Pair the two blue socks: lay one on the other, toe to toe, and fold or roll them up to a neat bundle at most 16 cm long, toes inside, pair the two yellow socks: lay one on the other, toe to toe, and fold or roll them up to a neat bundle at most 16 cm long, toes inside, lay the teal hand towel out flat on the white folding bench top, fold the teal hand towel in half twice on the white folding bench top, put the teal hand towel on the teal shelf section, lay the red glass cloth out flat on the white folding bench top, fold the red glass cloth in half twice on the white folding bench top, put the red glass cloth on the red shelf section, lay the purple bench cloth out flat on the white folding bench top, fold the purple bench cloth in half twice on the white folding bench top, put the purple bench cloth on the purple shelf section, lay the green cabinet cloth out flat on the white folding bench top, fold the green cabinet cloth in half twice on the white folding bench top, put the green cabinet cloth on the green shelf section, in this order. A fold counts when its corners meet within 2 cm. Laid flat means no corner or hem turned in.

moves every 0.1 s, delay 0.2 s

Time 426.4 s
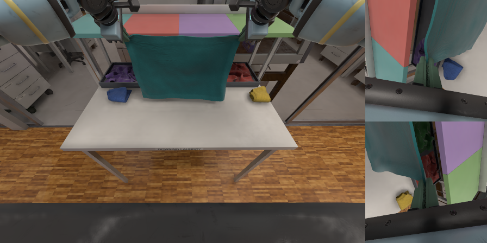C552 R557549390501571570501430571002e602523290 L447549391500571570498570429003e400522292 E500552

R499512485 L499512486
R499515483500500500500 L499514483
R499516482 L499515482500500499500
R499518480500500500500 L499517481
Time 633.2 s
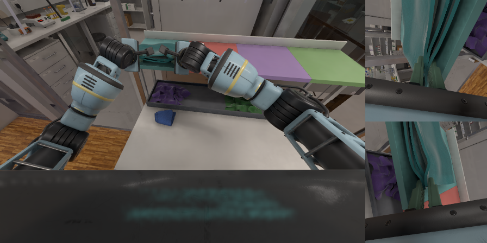C552 R490572397464543583508413548009e573564309 L452572402503548588492588452011e413585298 E500552

L500500501
L500499501499500500515
L500497502499500500510
L500496503499501500512
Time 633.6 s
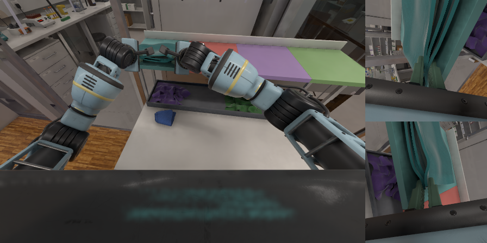C552 R490572397464543583508413548009e573564309 L453572402503548588492588452011e413585298 E500552

L500498502
R500500500500499500514 L500498501500500500507
R500500500 L499499499
R500501500500500500500 L499500496
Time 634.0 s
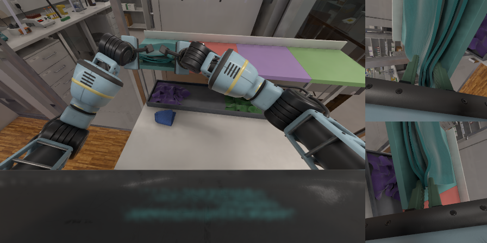C552 R490572397464542583508413548013e573564309 L453571403504549587492587452031e414584299 E500552

R500500501499500500497 L498500492
R500499502499500500508 L498499490499500501504
R500497503 L498499489
R500496501500500500512 L499500489500500500500
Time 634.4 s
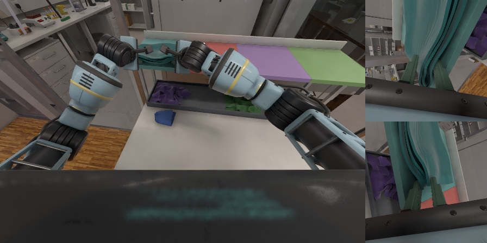C552 R491572397463542583508413548019e574564309 L452570401504548588492587452034e413584298 E500552

R499499497 L499500490
R499500494500500500503 L499500492
R499500489e505499500 L499499493
R499500486 L499499493
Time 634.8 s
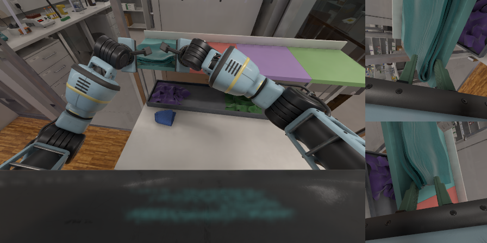C552 R491570397463542583508412548033e573563309 L452570396504548588492587452035e411586296 E500552

R498500485 L499497494
R499500485 L499498494
R500498487 L499497495
R500497489500500500505 L499496495
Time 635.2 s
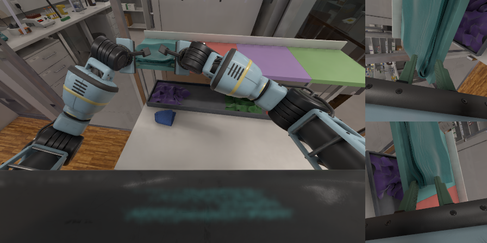C552 R490570392463542583508412548033e576564309 L451570394504548587491587452035e409587295 E500552

R501495490 L499493495
R502495490 L499493496
R501495492499500500497 L500494497
R501496494 L500496498
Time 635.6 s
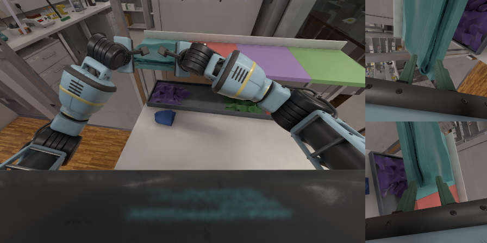C552 R491568387463542583508412548038e578564308 L451567391504548587491587452035e408586295 E500552

R501498497500500500500 L500498499
hold
hold
hold
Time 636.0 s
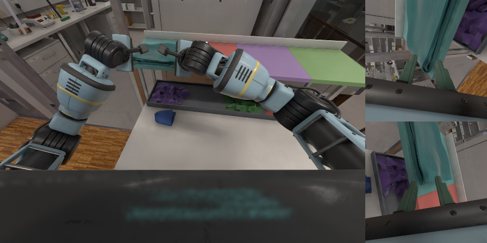C552 R491567385463542583508413548035e579564308 L451566391504549587491587452035e408586295 E500552

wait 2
R503499498500501500504
R508498495499502499503
R514496490498502499500
R519493485497503498500
R524492482497504498500
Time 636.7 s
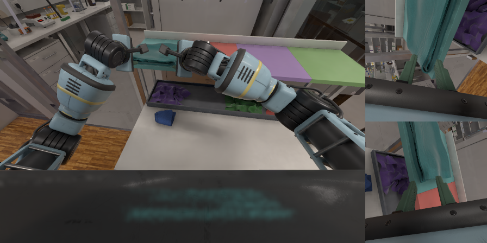C552 R493566383465543583508413549038e580564308 L451566391504549587491587452035e408586295 E500552

R526492480496505498503
R528492479496505498500
R528491479496505497500
R526492481496504497500
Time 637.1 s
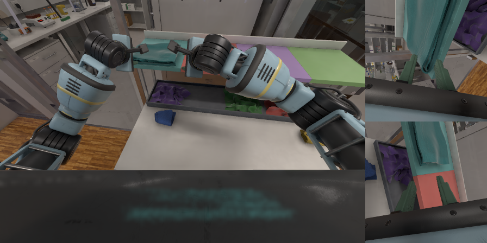C552 R503563375471548583509415552041e588562306 L451566391504548587491587452035e408586295 E500552

R521493484497504498504
R516495489498503499500
R510496493498502499500
R505498497
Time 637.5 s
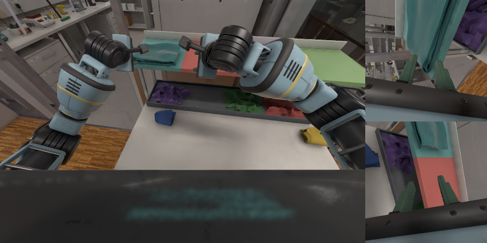C552 R514560367478553582509417555045e595559304 L451566391504548587491587452035e408586295 E500552

hold
hold
R500500500
hold
hold
R500499500
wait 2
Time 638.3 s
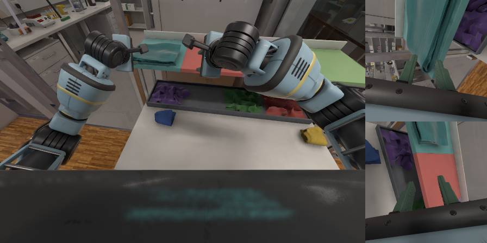C552 R516559366479554582509418557045e597558303 L451566391504549587491587452035e408586295 E500552

hold
R500504500501500500500
R501509500502500500500
R502515499503500500500e506507496
R503520499503500499500
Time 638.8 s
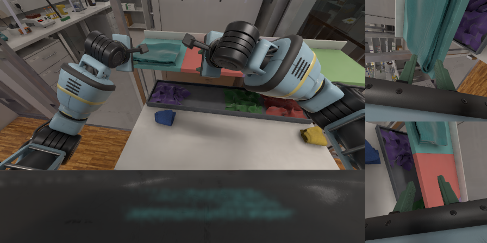C552 R516559366479553582509418556045e597559303 L451566391504548587491587452035e408586295 E500552

R503524499504500499500
R503524499505500499500
R503524499504500499500
R503521499504500499500
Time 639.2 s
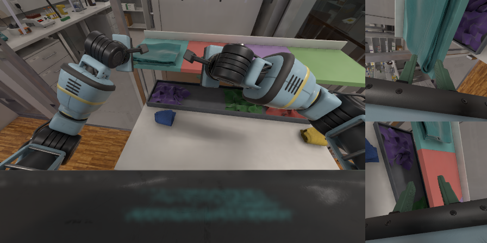C552 R517567365479550584509415552045e600563301 L451566390504549587491587452035e408586295 E500552

R502517499503500500500
R501511499502500500500
R500506500
hold
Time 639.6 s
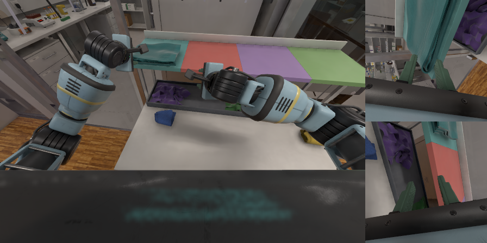C552 R518576365480545587508412547045e602569298 L451566390504549587491587452035e408586295 E500552

hold
hold
B499499500
B499497499
B498494498
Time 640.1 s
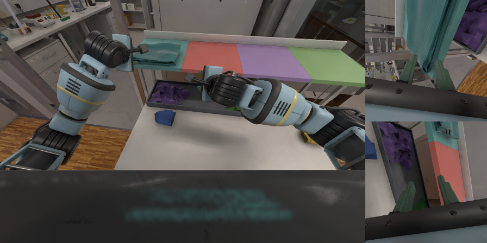C552 R518578365480544587508412546045e602570298 L451566390504549587491587452035e408586295 E500552

B497491498
B495487498
B494484497
B493482496
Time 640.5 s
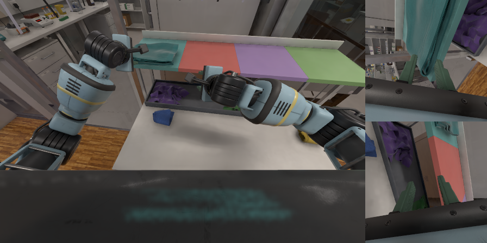C552 R518578365480544587507412546045e602570298 L451566390504549587491587452035e407586295 E500552

B493479495
B492476494
R501500500 B491474494
B489472494
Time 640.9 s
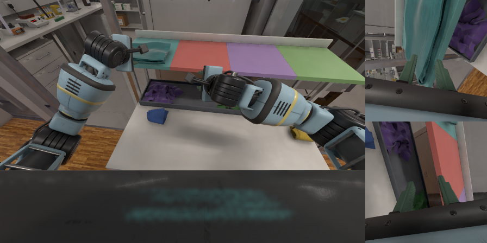C552 R518577365480544587507412546045e601570298 L451566391504549587491587452035e407586295 E500552

B488469493
B488467492
B488466492
B487465492
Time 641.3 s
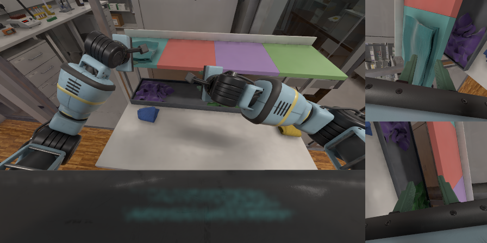C552 R518577365480544587507412546045e600570299 L451566391504549587491587452035e406586296 E500552

B486463492
B486462492
B486461491
B486460491
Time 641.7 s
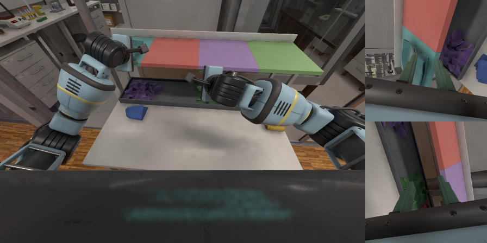C552 R518577365480544587508412546045e600570298 L451566390504549587491587452035e406586296 E500552

B486460491
B486461491
B485461491
B485461491
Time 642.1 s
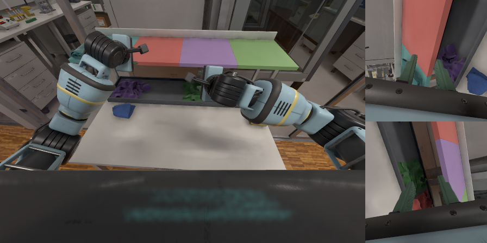C552 R518577365480544587508412546045e600570298 L451566390503549587491587452035e405586296 E500552

B486462492
B487463492
B487464492
B487466492
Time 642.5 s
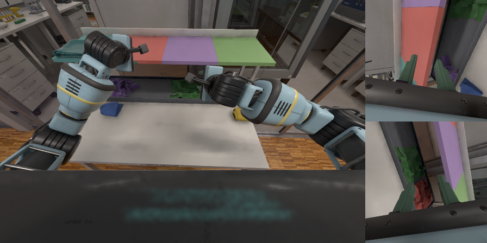C552 R518577365480544587508412546045e600570299 L451566391503548587491587452035e406586296 E500552

B488468493
B489469493
B490471493
B491474494
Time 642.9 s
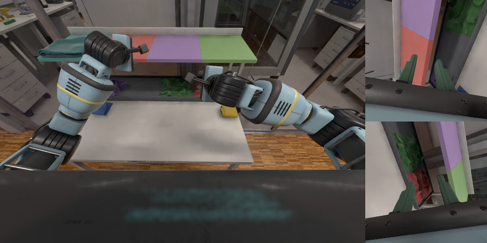C552 R518577365480544587508412546045e600570299 L451566391503548587491587452035e406586296 E500552

B492476495
B492479495
B493482496
B494485497
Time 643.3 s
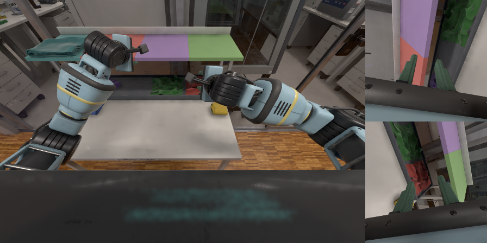C552 R518577365480544587508412546045e601570298 L451566390503549587491587452035e407586296 E500552

B496487497
B497490497
B498494499
hold
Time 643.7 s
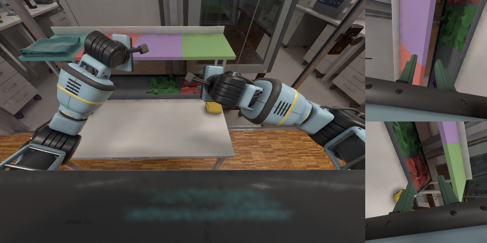C552 R518577365480544587508412546045e601570298 L451566391503548587491587452035e407586295 E500552

hold
hold
hold
hold
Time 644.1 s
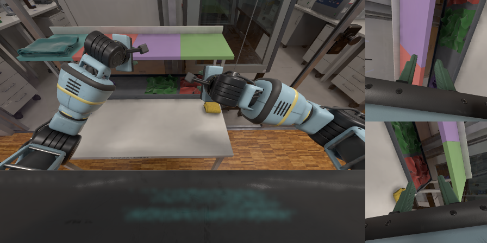C552 R518577365480544587507412546045e602570298 L451566391503549587491587452035e408586295 E500552

hold
hold
hold
R500505501499500500500e499508501 L500506501499500500500
R500515501e497522502 L500516501e496510503
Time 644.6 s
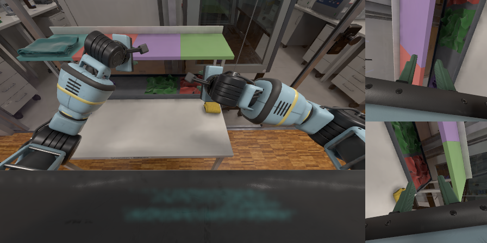C552 R518577365480544587508412546045e602570298 L451566390504549587491587452035e408586295 E500552

R500525501498500500500e497537505 L500526502498500500500e493519507
R500526500499500500500e496543508 L500527502e492525510
R500527500e496546508 L500527500e492528509
R500524500e495543506 L500524499e493528508
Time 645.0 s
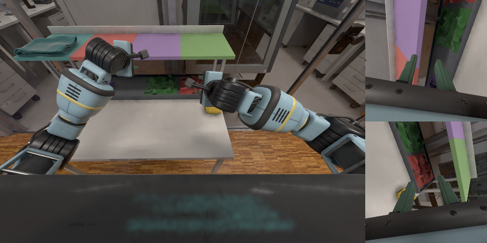C552 R518581361480546586508413548045e601576294 L451570387503550586491586450035e406587292 E500551

R500519500e495537506 L500518499e495524509
R500517500e495533507 L500517500e496523509
R499517500e495532507 L500517500e497523509
R500518500e495533506 L500517500e498523508
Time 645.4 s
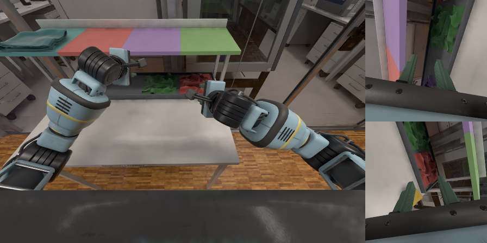C552 R518582350480546586508413549045e600584285 L451571375503551586491586450035e403589284 E500552

R500516499501500500500e495531505 L500515499e498522508
R500516500e495530504 L500516499e497521507
R500517500501500500500e495530504 L500517500501500500500e497520506
R500518500e494530503 L500517500e497521505
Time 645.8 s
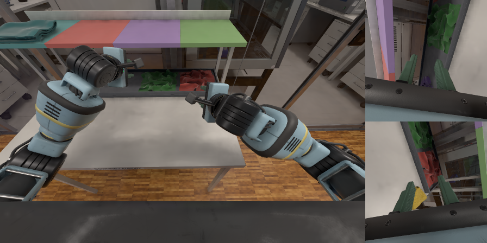C552 R518578342480546586507413548045e598586281 L451567368504550586491586450035e402587281 E500552

R500517500e494529502 L500516500501500500500e497519505
R500514500501500500500e493528503 L500513499e497516506
R500508500e492524504 L500508499e497513507
R500502500501500500500e494514502 L500502500501500500500e498505505
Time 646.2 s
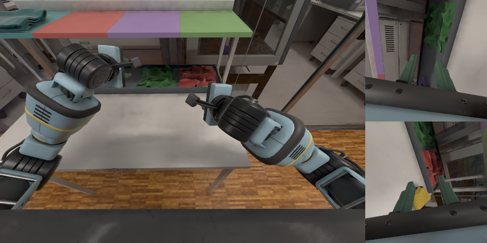C552 R518575338480545587507412548045e595589278 L451564364504549587491587451035e401586279 E500552

hold
L500500500
hold
hold
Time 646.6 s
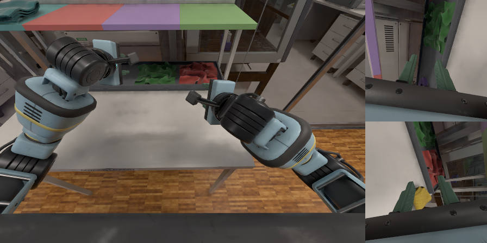C552 R518571336480544588507412546045e593590277 L451560362503548588491587452035e400583279 E500552

R500502501500501500500 L501501500500500499504
R500502501499501501504 L501502500499499499500
R500502502498502502500 L502503501499497498500
R501502504498503503500 L503503502499496497500
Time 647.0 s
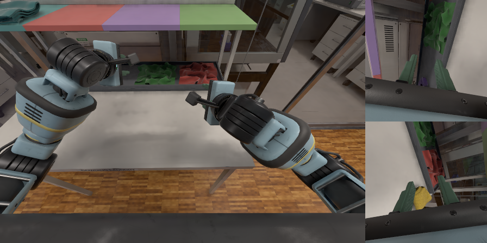C552 R518572336480544588508412546045e593590277 L451560362504548587492587452036e400583279 E500552

R502503506498504504500 L504504502498495495500
R502503506497505504500 L505505502498495494500
R502503507496506505500 L506506502498494494500
R501504509496507506500 L506507502498492493505
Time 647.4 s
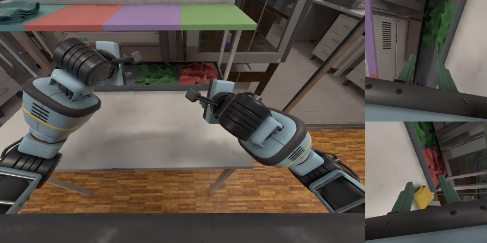C552 R518573338482546587513413548049e591591277 L452561362501550587499587450039e403584280 E500552

R502505510496508506500 L507507502497491492500
R503505510496508507500 L508508502497491491503
R503505511495509508500 L509508503497490491500
R503506512494509508504 L509509503496489490500
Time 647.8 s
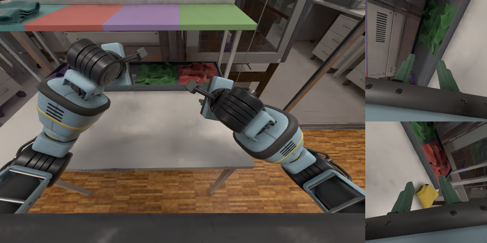C552 R519574342487549586525418551049e587592278 L454564363497553585513584448044e409586281 E500552

R503506512494510509500 L510509503496489489500
R503505512494510509500 L510509503497488489503
R502505512494511509500 L511510503497488489500
R503506513494511509500 L511511504496488488500
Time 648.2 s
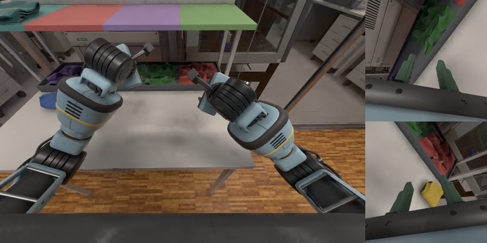C552 R521576347492555583542426553053e582593278 L458567365493558581534578447043e417587283 E500552

R503507513494511510500 L511511504496488488500
R503507514494511510500 L512511503496487488500
R502506514494511510500 L512510503496487487500
R502506514493512510500 L511510503496487487504
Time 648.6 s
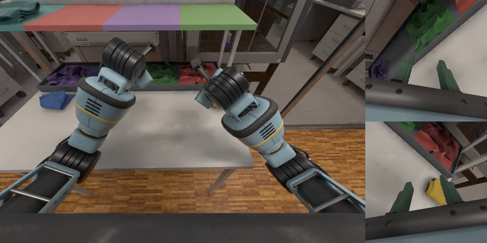C552 R522579352497562579561439551053e576594280 L463572366489564576556567451046e427589284 E500552

R502506513493512510500 L511510503496487488500
R502506513494511510504 L512511503496487488500
R503505513494511510500 L513510503496487488500
R502505513494511510500 L512510503496488488500
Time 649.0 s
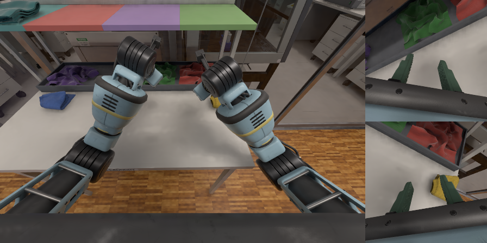C552 R523582358500569572577454544053e569593281 L468576368488571569576551461050e437589285 E500552

R501505513494511509500 L512509503496488488500
R502506513494510509500 L512509503496488489504
R502505512494510509500 L511509503497489489500
R502505511495510508500 L510508503497490490500
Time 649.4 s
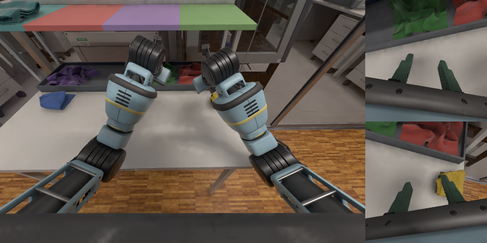C552 R524584364501576566589470534057e564591283 L473580369489577563590534474050e445588285 E500552

R501504510495509507500 L510508502497490490500
R501505510495508507500 L510507502497490491500
R501504509496507507500 L509507502497491492500
R501504508497507506504 L508506503498492492504
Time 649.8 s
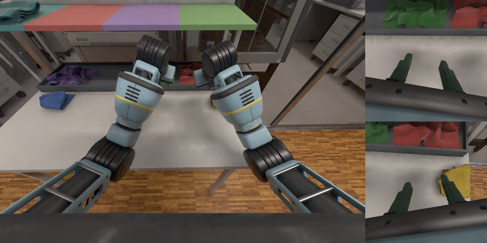C552 R525586369500581559596484522057e559588285 L478584370492582557598518488054e452587285 E500552

R501503507497506506500 L507505502498493493500
R501502506497505505500 L506505501498494494500
R501502505497505504500 L505504501498495495500
R500502505498504503500 L504503501499496496500
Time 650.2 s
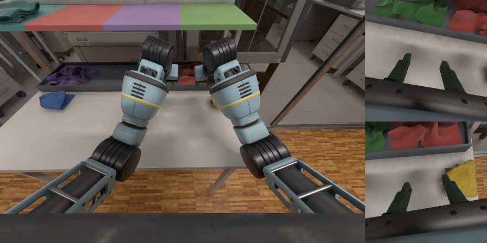C552 R525588373498584554599494513061e556586286 L481587371495585553600507500058e457585285 E500552

R500501503499502502500 L503502501
R500500502499501501503 L502502500500499498505
R500500501 L501501500500499499500
R500500500500500500497 L500500500500499500497
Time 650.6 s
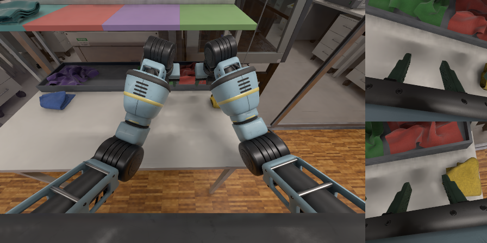C552 R525589375497586552600500508061e555584287 L483588372496586551600501506058e459584285 E500552

hold
hold
hold
hold
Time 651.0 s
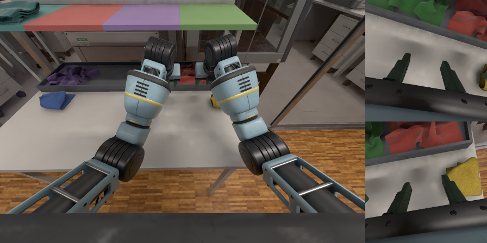C552 R525589375496586551600500507060e555584288 L483588372496586551600500507060e459585285 E500552

hold
hold
R500501501
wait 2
R499499500
hold
B501500499
B509497495
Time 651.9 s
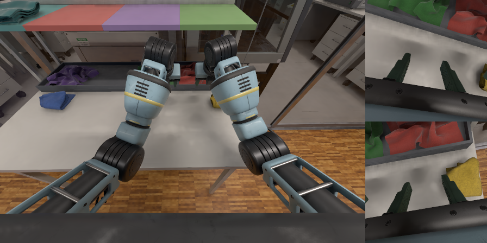C552 R525589375496586551600500507060e555584288 L483588372496586551600500507060e459585285 E500552

B524492488
L501502503 B538488482
B544486479
L501503503499500500500 B540487481
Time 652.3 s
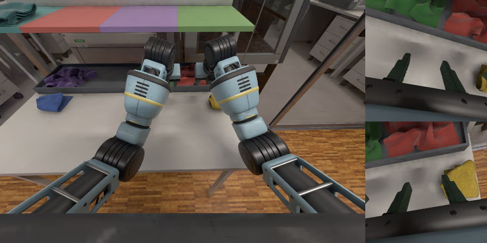C552 R525588375497585552600500507060e555584289 L483588372497586551600500507060e459585286 E500551

B528491486
hold
hold
hold
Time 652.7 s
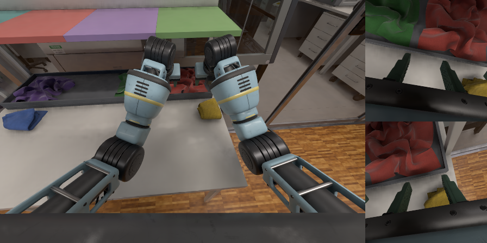C552 R525589375496586551600500507060e554583287 L483589371496586550600500507060e458584284 E500552

L499499499
hold
hold
hold
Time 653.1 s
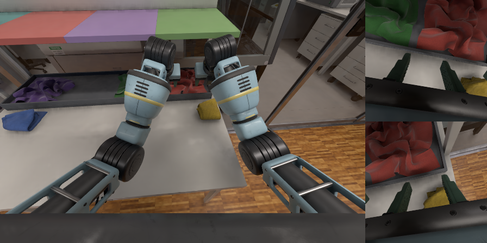C552 R525588375496586551600500507060e555584288 L483588372497586551600500507060e459584285 E500552

R500500500500500500503 L500500500500500500503
R500504502501500500500 L501504502501500500500
R500508505502500500496 L502508505502500500495
R501513508503500500500 L503513509504500500500
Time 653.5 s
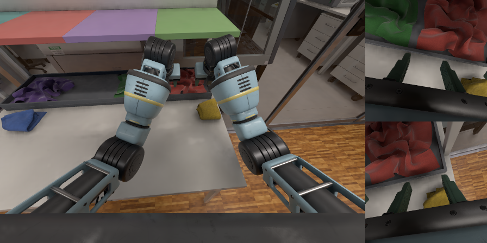C552 R525589375496586551600500507061e555583288 L483589372497586550600500507062e459584285 E500552

R501517512504500500497 L503516511505500500500
R501519513504500500500 L503518512504500500500
R500517513503500501500 L502517513503500500500
R499514512 L500514513
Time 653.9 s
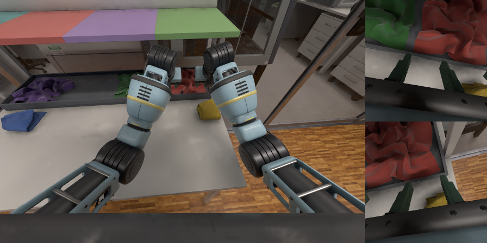C552 R525594378497584555600500507055e555586287 L484594375497584555600500507057e459587283 E500552

R499512512 L499512512500500500503
R499510513 L499510513
R499509513 L499510513500500500495
R499509511499501500500 L500509511
